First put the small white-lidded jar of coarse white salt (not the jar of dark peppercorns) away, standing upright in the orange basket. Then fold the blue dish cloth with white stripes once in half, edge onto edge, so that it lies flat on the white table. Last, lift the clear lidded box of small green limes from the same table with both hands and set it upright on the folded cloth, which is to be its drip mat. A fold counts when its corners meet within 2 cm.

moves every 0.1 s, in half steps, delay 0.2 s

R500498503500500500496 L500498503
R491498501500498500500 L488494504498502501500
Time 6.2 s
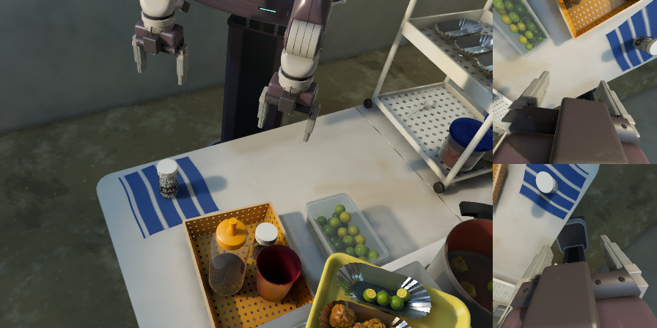C548 R463661454500600500406500533094e466544492 L534665419500600500406500534094e544550455

R475496503500492500492 L471490503495506503500
R455496505500486500500 L446484506492512506500
R434494507500482500490 L422476511490516507496
R420492507500478500500 L406470512487518506500
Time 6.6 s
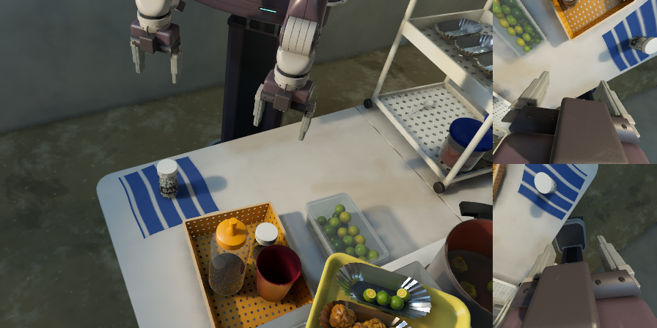C548 R459660454500600500404500529082e464544492 L530664419498600497407499536094e543549456

R413492508500474500492 L399470512487520509500
R413492508500474503500 L397468513485522510500
R419492506500474503496 L396468512485522510496
R433492505501480502500 L397468513485522510500
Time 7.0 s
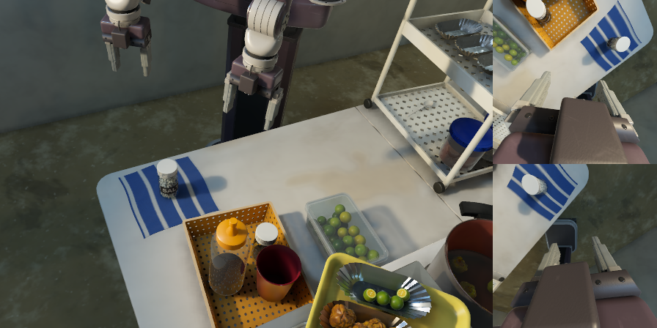C548 R443659455501600500401501513064e455545493 L511658421492599489413499549090e535546463

R451494503501486502500 L396468512486522512500
R472496502500492503500 L400468511486522512500
R491498501500496503500 L405470510487522509500
R500498503 L419474510489518508500
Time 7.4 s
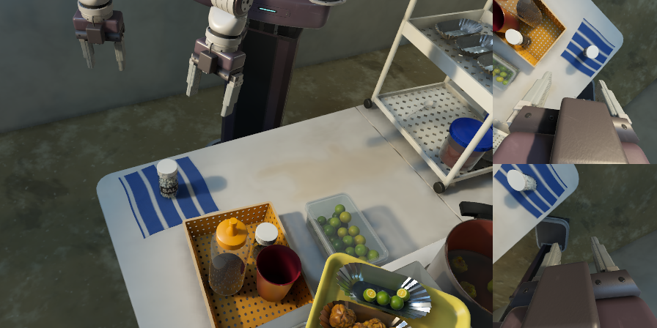C548 R430658456501600500400501500060e448546494 L489652423484597481421499562086e527544469

L442480509493512507497
L467488506496508505497
L487494502
hold
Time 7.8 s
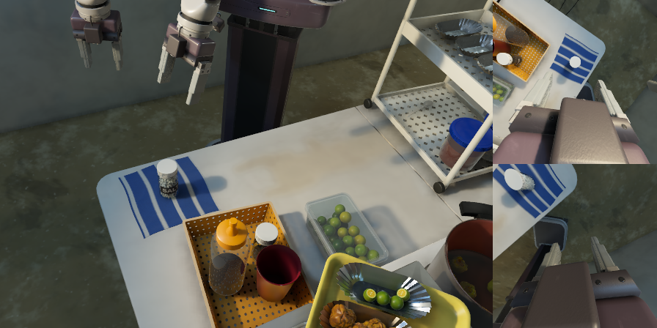C548 R429658456500600500400500499060e447546495 L474647425477594476429500570083e522544473

hold
hold
hold
hold
hold
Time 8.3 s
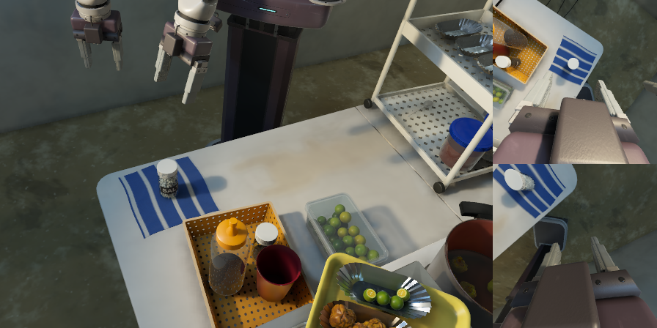C548 R429658456500600500400500499060e447546495 L473647425476594476430500571083e521544473

R504496502 L504498502
hold
hold
L502498503
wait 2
R501502502 L501500502
R502510503e499512498 L503510500e499512498
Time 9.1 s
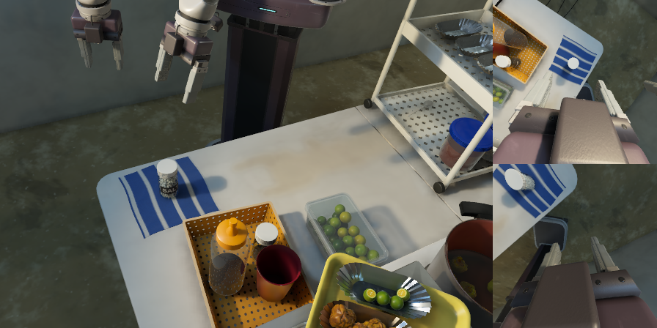C548 R429658456500600500400500499060e448545495 L473647425476594476430500571083e522544473

R504522502e500526500 L503522500e500526500
R503534500e500538500 L501534502e500538500
R501544502e498546497 L501544502e499544498
R501550502e497548495 L501552502e495548496
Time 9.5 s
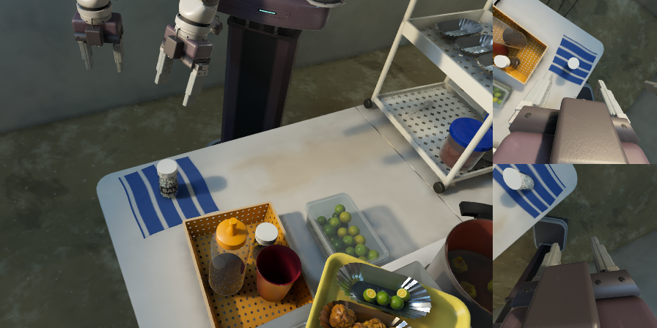C548 R429660456500600500400500499060e448548495 L473650425476594476430500571083e522547473

R501546502e498546497 L503546500e498544497
R503540500e499542498 L502540503e499540498
R502536503e500538500 L502536503e500538500
R502538503e499540498 L502538503e500540500
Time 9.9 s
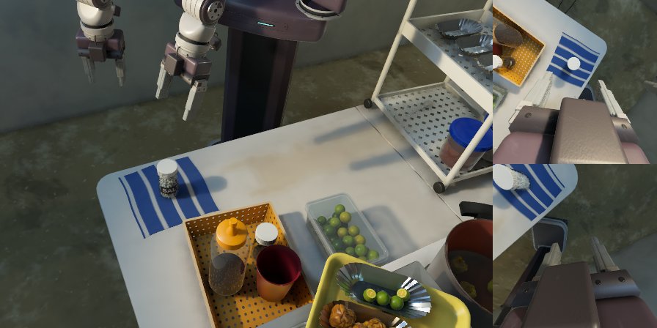C548 R429671456500600500400500499060e447558494 L473660425476594476430500571083e521556473

R501538502e500540500 L503536500e500540500
R503538500e499542498 L503538500e499542498
R503536500e500540500 L501538502e500540500
R502538503e500542500 L501538502e500542500
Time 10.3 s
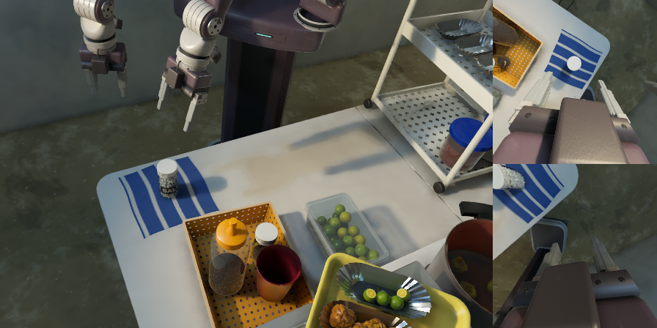C548 R429679456500600500400500499060e447566494 L473668425476594476430500571083e521564473

R501540502e500542500 L501538502e500542500
R501538502e499542498 L503538500e500542500
R503538500e499542498 L503540500e499542498
R501536502e500540500 L501536502e500540500
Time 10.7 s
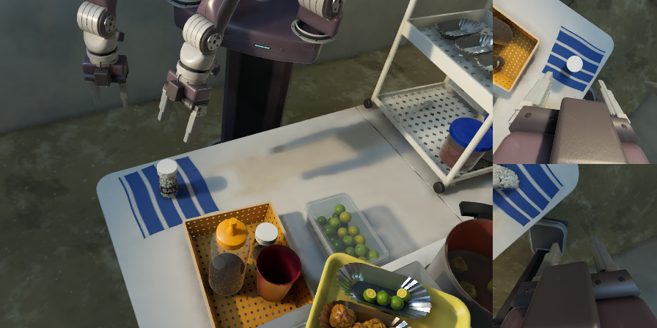C548 R429688456500600500400500499060e447574494 L473677425476594476430500571083e521573473

R501538502e500542500 L501538502e500540500
R501540502e500542500 L501538502e500542500
R503534500e501540502 L501534502e501540502
R503522500e502530506 L501522502e505532504
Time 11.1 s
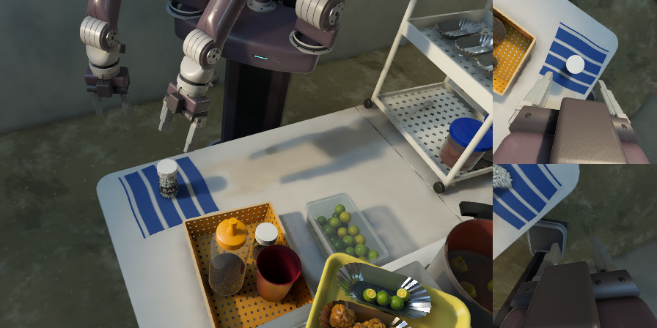C548 R429696456500600500400500499060e447583494 L473685425476594476430500571083e521582473

R501510502 L504510502
R501500502
L501500502
hold
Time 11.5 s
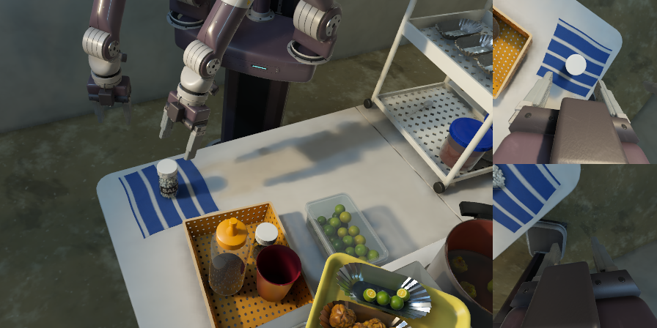C548 R429701456500600500400500499060e448589495 L473691425476594476430500571083e522588474

hold
L497518495
L489540488498500501497
L482562481
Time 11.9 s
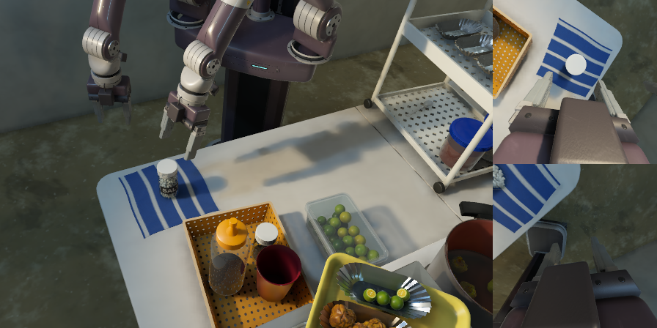C548 R429701456500600500400500499060e448589495 L473691425476594476430500571083e522588473

L477574477
L481574479
L483566483498500501496
L486554488
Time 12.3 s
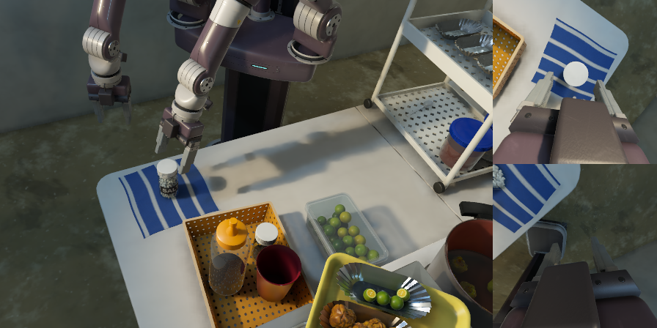C548 R429701456500600500400500499060e448589495 L469703421476594476430500571080e516597468

L490542490
L495524493
hold
L501498502
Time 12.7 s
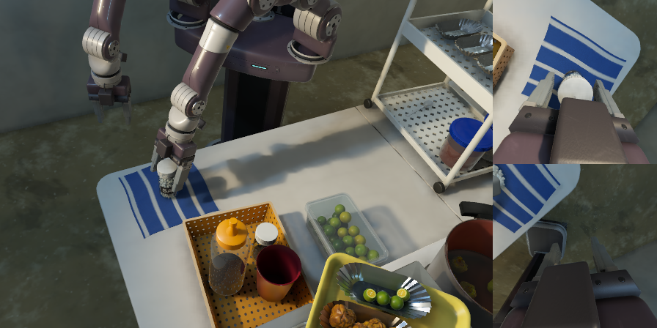C548 R429701456500600500400500499060e448589495 L466715418476594476430500571076e511607463

L502496503501500502460
L501498502501500502460
L500498500500500500460
L501498502500500500490
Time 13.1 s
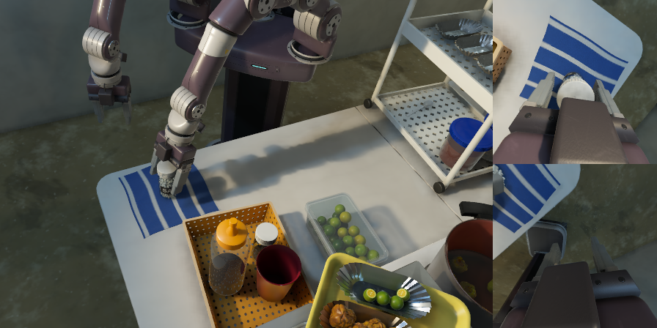C548 R429701456500600500400500499060e448589495 L466716418476594476430500571062e511608463

L501496502500500500490
L503482500500500500490
L501464502
L501454502
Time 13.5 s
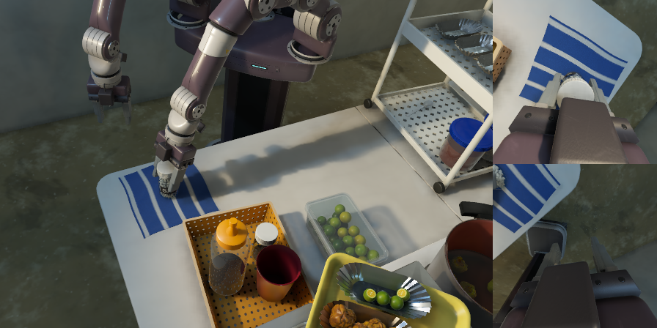C548 R429701456500600500400500499060e448589495 L466716418476594476430500571053e511608463

L501456502
L503472500
hold
hold
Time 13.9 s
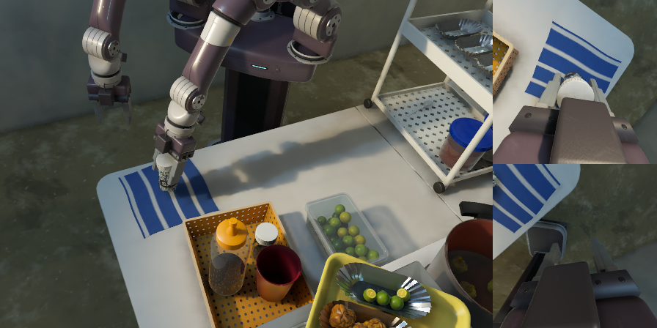C548 R429701456500600500400500499060e448589495 L466708418476594476430500571053e513603465

hold
L501498502
L504494499498498501500
L513482491498492501500
L526468477500486500500
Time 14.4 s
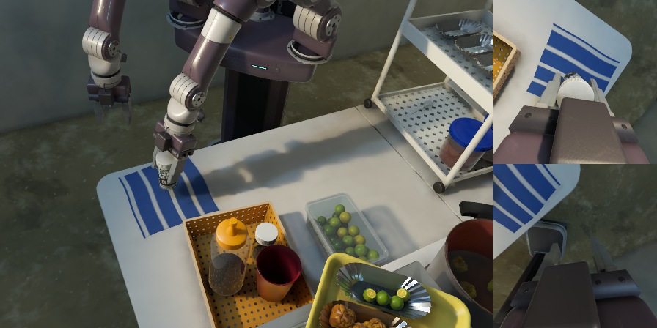C548 R429701456500600500400500499060e448589495 L466707417476594476430500571053e513602465

L541454461500480500500
L552450449500476500500
L562452439500472500500
L569458435499470498500
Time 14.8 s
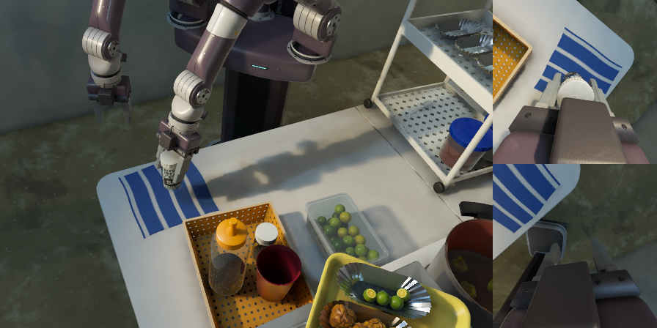C548 R429701456500600500400500499060e448589495 L470702413477594474423500564053e517599464

L572468432499470498500
L573480430499470498500
L573488427500470500500
L574498428498470501500
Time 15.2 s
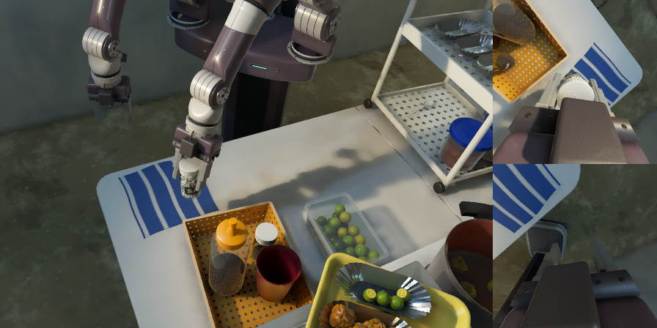C548 R429701456500600500400500499060e448589495 L484693400484594470412500547053e524596461

L574506431497472500500
L564520441499472498500
L541544461499474498500
L522560482497478500500
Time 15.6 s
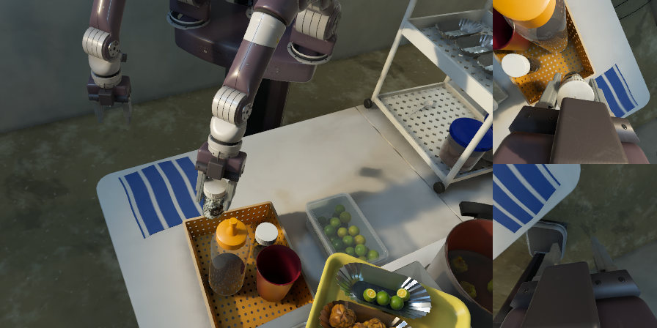C548 R429701456500600500400500499060e448589495 L499693384490594467404499528053e530599454

L508554494497482500500
L502534499498488501500
L501516504
hold
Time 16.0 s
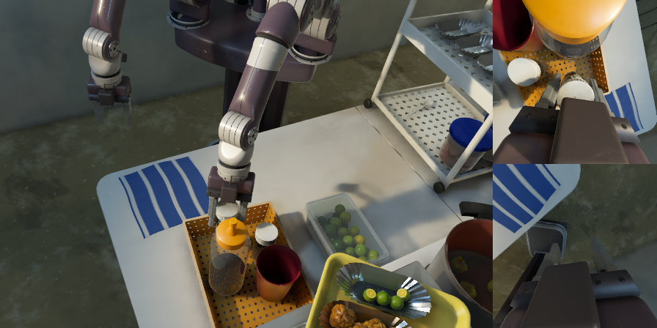C548 R429701456500600500400500499060e448589495 L505704378496594466401500511053e530607448

L501498502
hold
L501504502
L501518502
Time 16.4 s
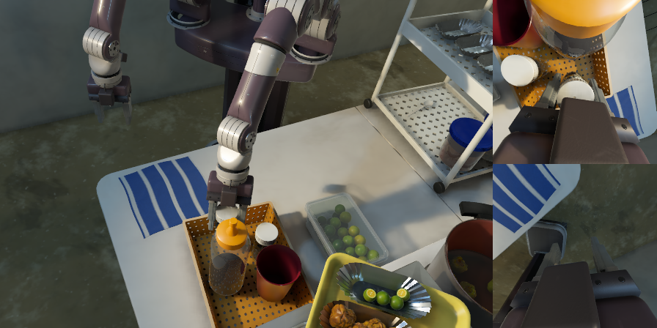C548 R429701456500600500400500499060e448589495 L505706379496594466400499509053e530609448

L501534502
L500538500502500499500
L500534500502500499512
L500516503
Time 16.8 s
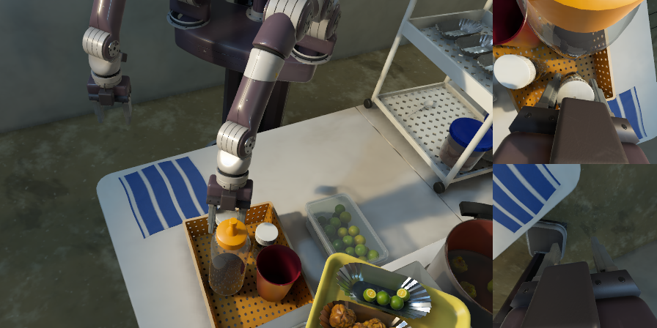C548 R429701456500600500400500499060e448589495 L505710379496594466400500509053e529612447

hold
hold
hold
hold
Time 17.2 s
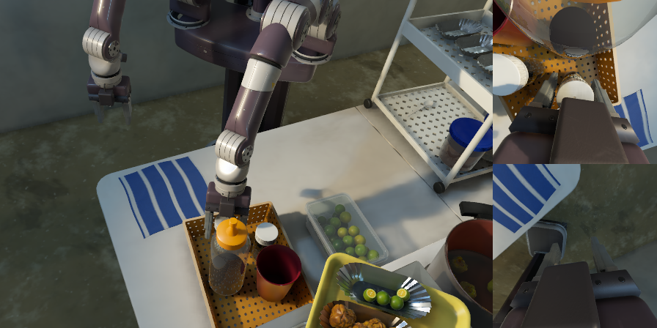C548 R429701456500600500400500499060e448589495 L505715379497594466400500509065e529615445

R519502499500494500496 L501480502
R539506497500490500489 L502458503
R566510493500482500500 L502436506501496502500
R585512489499476498492 L502424510506492501500
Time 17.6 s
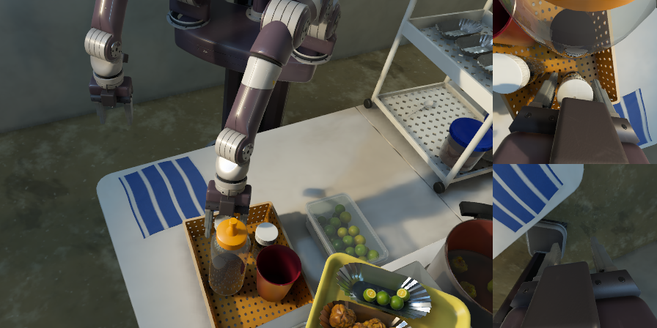C548 R432702455500600500400500496049e448589495 L505712379497594466400500509065e529614446

R597516488499474498500 L501422519513484501500
R601516488499472498492 L497432531519476503500
R603518487499472498500 L491454553522472504500
R601518488499472498492 L486478571522472504500
